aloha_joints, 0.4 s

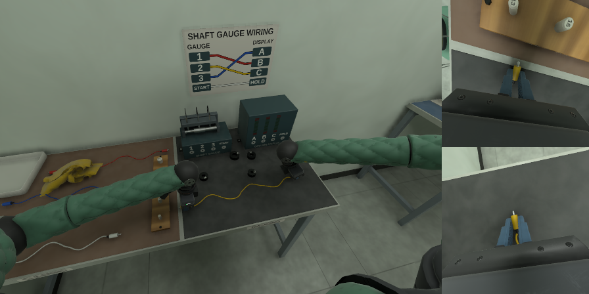R joints 64 68 -96 115 -130 86 -37, 602 -479 15, 4 -42 -91, -100 -7 -1, 13. L joints 50 31 -81 115 53 -100 173, 562 32 14, 0 14 -99, 100 5 0, 13. Torso joints 830. Base. Camera 143 -22 742, 70 -16 -70, -22 -98 0
[0.876, 0.550, -1.419, 2.015, 0.918, -1.748, 3.023, 0.11, 1.109, 1.179, -1.681, 2.002, -2.278, 1.503, -0.648, 0.11, 0.830, 0.000, 0.000, 0.000]

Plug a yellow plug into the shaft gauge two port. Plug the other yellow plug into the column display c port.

[0.885, 0.547, -1.414, 2.026, 0.928, -1.762, 3.013, 0.00, 1.117, 1.187, -1.674, 2.018, -2.271, 1.513, -0.658, 0.00, 0.830, 0.000, 0.000, 0.000]
